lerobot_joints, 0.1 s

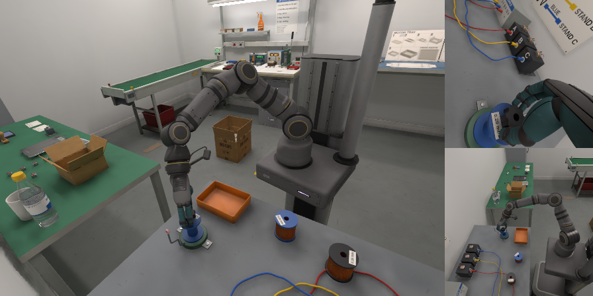R joints 55 44 58 88 -7 46 -55, 555 -29 93, -2 -1 -100, 67 74 -2, 36, tips 14 14 104, 21 62 105, 5 63 105. Torso joints 512. Base. Camera 758 351 539, -58 -64 -51, -70 71 -8
{"j1.pos": 55.1, "j2.pos": 43.7, "j3.pos": 58.5, "j4.pos": 87.6, "j5.pos": -7.5, "j6.pos": 45.6, "j7.pos": -55.2, "grip.pos": 45, "thumb_x.pos": 13.8, "thumb_y.pos": 13.6, "thumb_z.pos": 104.5, "index_x.pos": 20.5, "index_y.pos": 62.4, "index_z.pos": 104.8, "middle_x.pos": 5.2, "middle_y.pos": 62.6, "middle_z.pos": 104.9, "t1.pos": 512.1, "forward.pos": 0.0, "left.pos": 0.0, "turn_left.pos": 0.0}

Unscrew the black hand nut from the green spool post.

{"j1.pos": 43.0, "j2.pos": 24.2, "j3.pos": 40.3, "j4.pos": 102.9, "j5.pos": -7.4, "j6.pos": 23.6, "j7.pos": -15.4, "grip.pos": 48, "thumb_x.pos": 13.9, "thumb_y.pos": 13.3, "thumb_z.pos": 104.4, "index_x.pos": 20.5, "index_y.pos": 63.9, "index_z.pos": 104.8, "middle_x.pos": 5.2, "middle_y.pos": 64.4, "middle_z.pos": 104.8, "t1.pos": 512.0, "forward.pos": -0.3, "left.pos": 0.0, "turn_left.pos": 0.0}
